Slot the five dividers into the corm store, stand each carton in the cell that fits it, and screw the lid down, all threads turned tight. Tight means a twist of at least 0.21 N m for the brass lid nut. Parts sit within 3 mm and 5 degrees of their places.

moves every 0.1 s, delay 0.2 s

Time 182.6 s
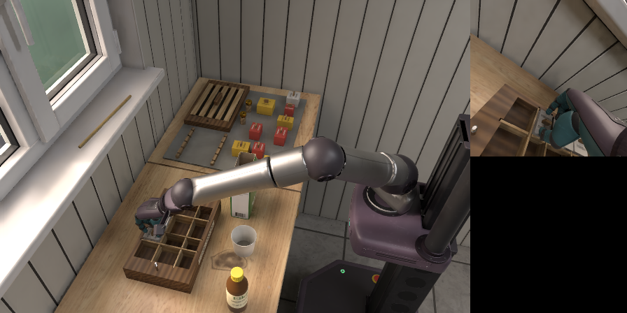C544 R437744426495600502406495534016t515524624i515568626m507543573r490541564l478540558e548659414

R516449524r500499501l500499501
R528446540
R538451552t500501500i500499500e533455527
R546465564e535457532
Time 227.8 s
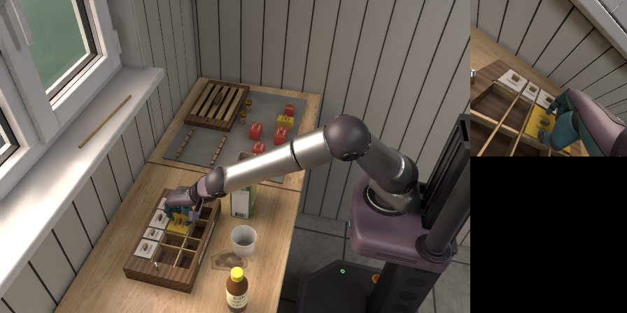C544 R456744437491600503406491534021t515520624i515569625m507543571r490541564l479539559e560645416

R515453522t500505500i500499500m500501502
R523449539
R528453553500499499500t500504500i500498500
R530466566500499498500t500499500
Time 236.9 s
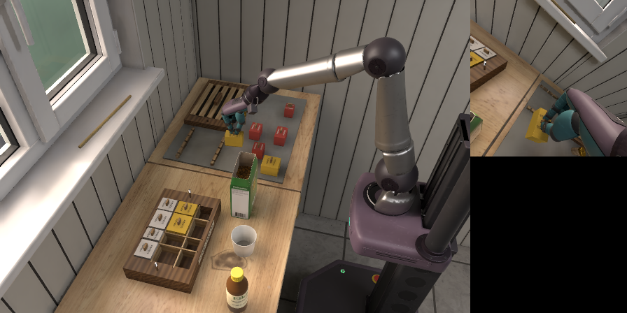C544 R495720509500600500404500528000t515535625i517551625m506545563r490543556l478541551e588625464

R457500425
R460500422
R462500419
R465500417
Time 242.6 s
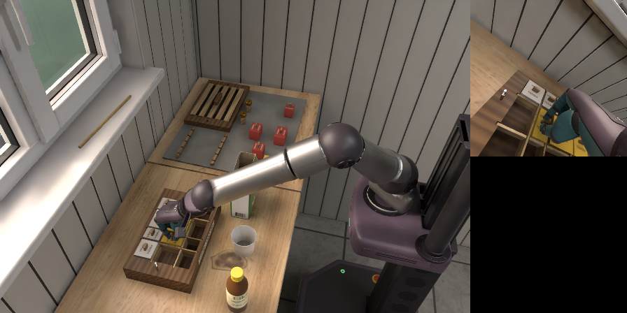C544 R451744422498600500406498534002t515532625i516553626m506545563r490543556l478541551e557649415

Rt500503500i500503499m500501504l500499503
Rt500505500i500497499m500501503r500500504l500500503
Ri500497500r500500502l500500502
Rm500500502r500500502
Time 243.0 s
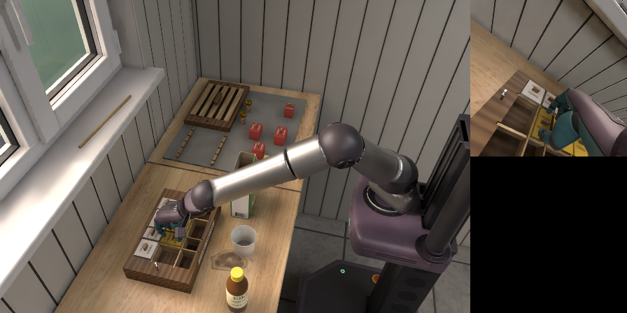C544 R451744422498600500406498534020t515522624i515571625m506543570r490541562l479540556e557649415

Rm500500502
Rr500500502l500500501
R501497501
R501490501m500500501
R502480503
R509465509l501499501
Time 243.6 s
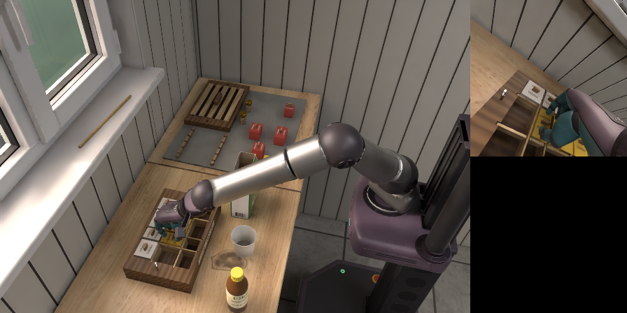C544 R451744422498600500406498534015t515526624i515568625m506544574r490541566l478540559e557649415

R516454518i500499500
R522448534t500504499i501494499m500500499r500500499l501500500
R525451549t500499500i500499500m499500500r500499500
R521463564499499499500t500504499i500496499m500500499r500500499
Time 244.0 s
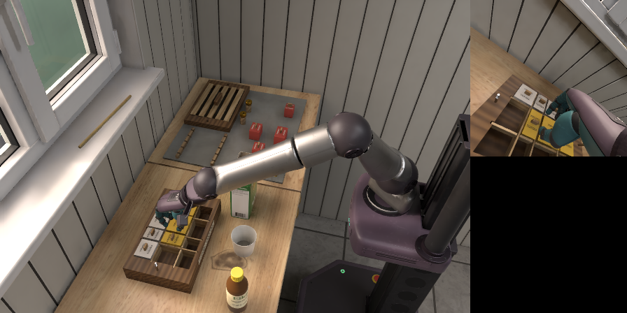C544 R454732426498600500406498534015t515526624i515568625m506544574r490541566l479539560e561644417

R516477573t499501501i499501501m500500501r499500500
R513489579t500502500i500497499m501500500
R513495581500499499500t500501501i500500501m500500501
R518497580t500503499i500496499
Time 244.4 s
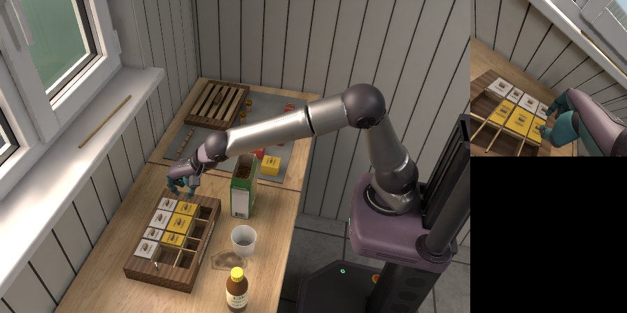C544 R461721446499600500406499533011t515528624i515565625m506543574r490540566l479539559e569634430

R524498578500498500500t500499500i500501500
R534498573500498500500t500501500i500499500r501500500
R544499568t500499500i500501500
R555499559t500504499i500496499m500500499r500500499
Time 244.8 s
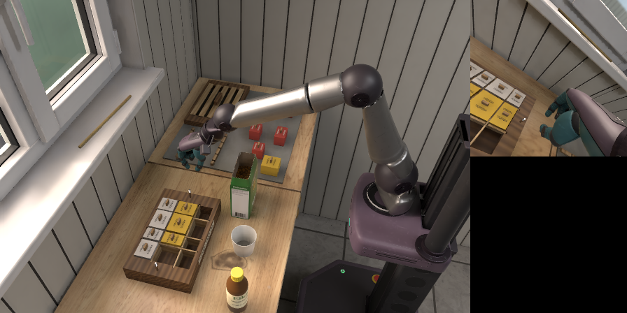C544 R467720473500600500405500532008t515530624i515563625m506543574r490540566l479539559e571631445

R563500550500499500500t500499500i499500500m499500500r499500500
R570500539t500503500i500497500m500500499
R575500530500498499500t501506499i501494499m500500497r500500498l500500498
R579500524t501510498i502490497r500500497
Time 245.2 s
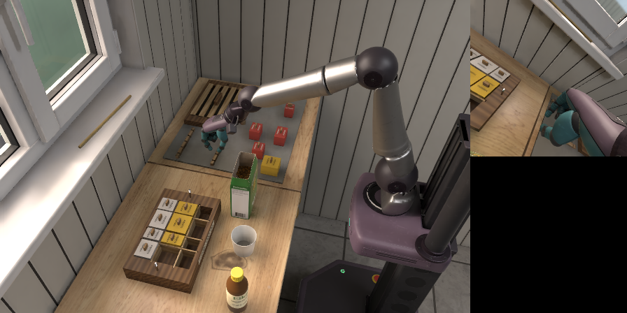C544 R485720492499600500405499530007t515531624i515562625m506543574r490540566l479539559e582626456

R581501521t500498501i500503501m500500501r500500501l500500501
R581506519500499500500r500500502
R577514517
R560529513i499503500
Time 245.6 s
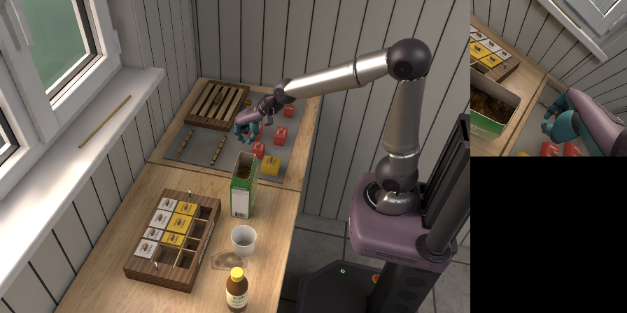C544 R511720500500600500404500529000t516535623i516558624m506543572r490540565l479539559e599621456

R541541509500499499500
R522543505
R511535503
R505521501
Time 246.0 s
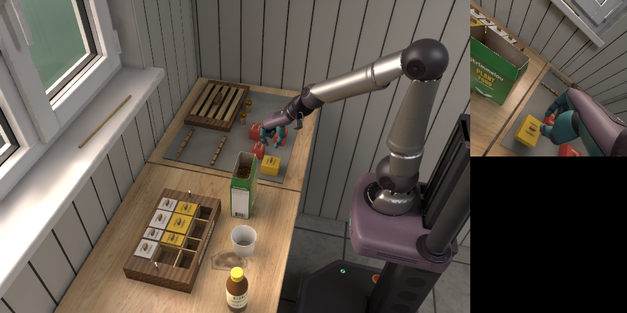C544 R530730504499600500404499528007t515531625i515563625m506544574r490540566l479539560e607620454

hold
hold
hold
hold
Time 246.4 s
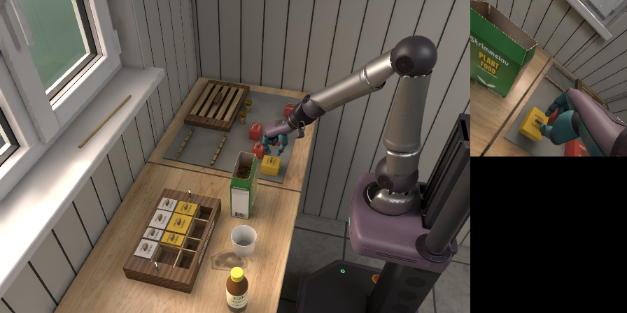C544 R532737504500600500404500528007t515531625i515563625m506544574r490540566l479539560e603621459

hold
hold
R499500500
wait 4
R499504500
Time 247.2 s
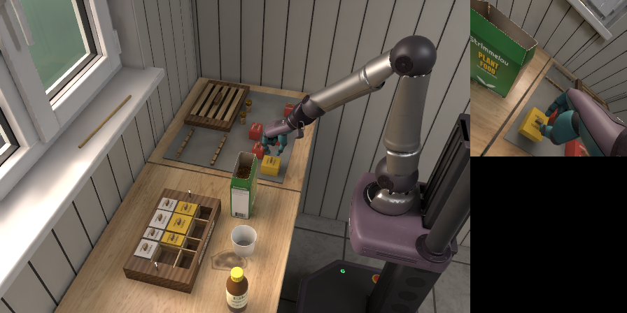C544 R532737504500600500404500528007t515531625i515563625m506544574r490540566l479539560e603621459

R497510501500501500500
R496516501500502500500e487504513
R497519501e486505515
R498519500
R500516500
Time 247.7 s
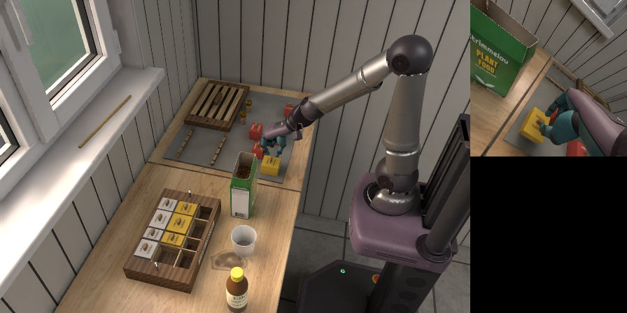C544 R531740505500600500404500529007t515531625i515563625m506544574r490540566l479539560e601622462

R500510500
hold
hold
Rt500506500i501496500
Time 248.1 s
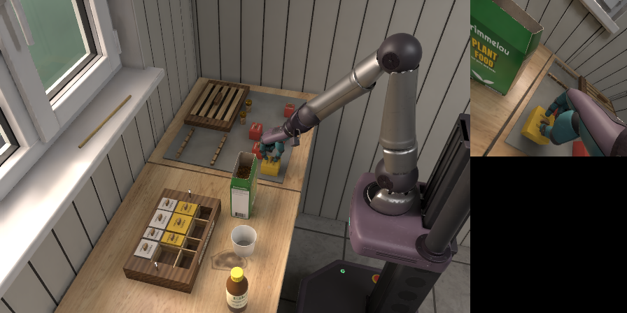C544 R530746505500600500405500530007t515531625i515563625m506544574r490540566l479539560e598623467

hold
Rt499506500i500496500
Rt500505500i500496500
Rt500505500i500496501
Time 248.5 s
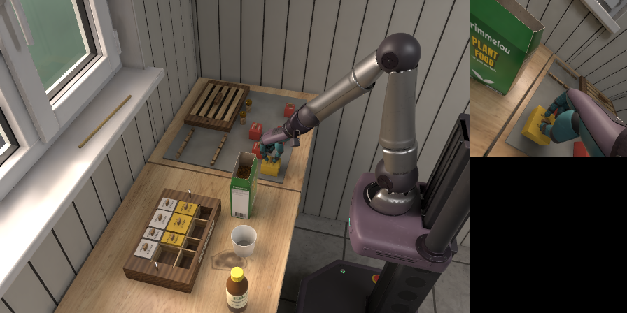C544 R530746505500600500404500530002t515535625i516560625m506544574r490540566l479539560e598623467

Rt500505499i500496500
Rt500502500
R501500500t500506498i501495498r500500499l500500499
Rt501510496i502491496m500500497r500500497l500500497
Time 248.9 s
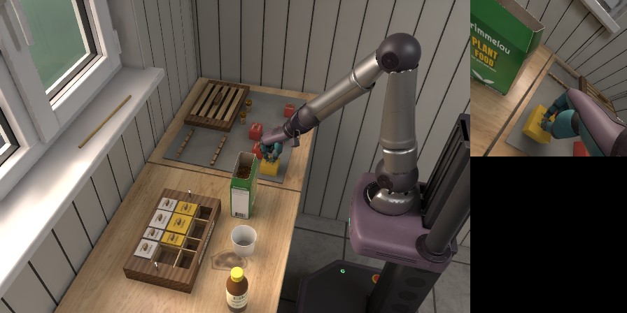C544 R530746505500600500405500530000t515538625i516557626m506544574r490540566l479539560e598623467

Rt501513495i502488495l501500497
R501499500m500500497r500500497
R501498500m500500497r500500497l501501498
R501495500m500500497l501501498
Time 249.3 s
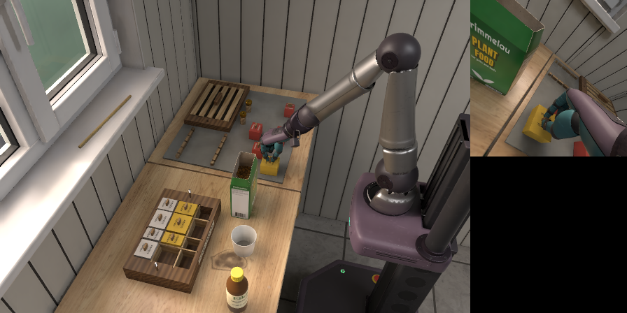C544 R530746505500600500404500530000t515540624i516556625m506544573r490540564l478539558e598623467

R500489500m500500497r500500497l500500498
R500482500m500500497r500500497l500500498
R500471499
R501463499m500500497r500501497l500501498
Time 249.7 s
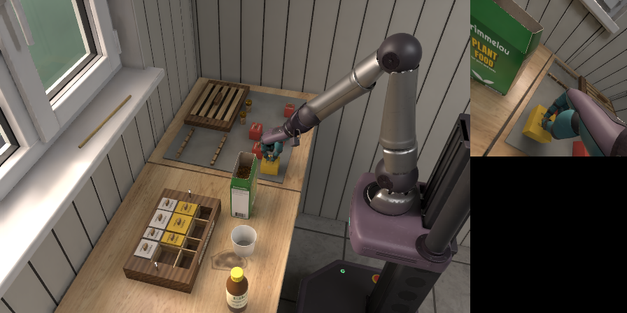C544 R530745505500600500405500530000t515540624i516556625m506544569r490540561l479540555e598623466

R501463500
R502470500t502511496m500500497l500501498
R502482501
Rm500501498r500501499
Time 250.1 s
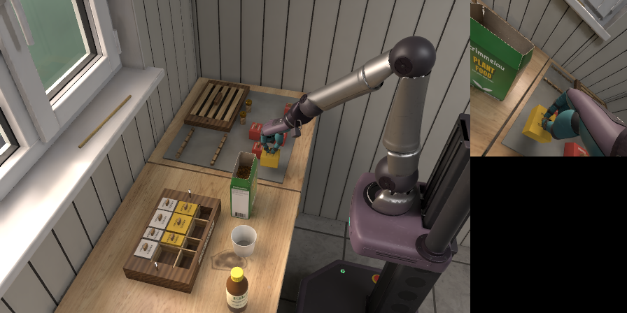C544 R530734504500600500404500530000t515540624i516556625m506544565r490541558l478541553e603621457

hold
hold
Rr500502499
hold
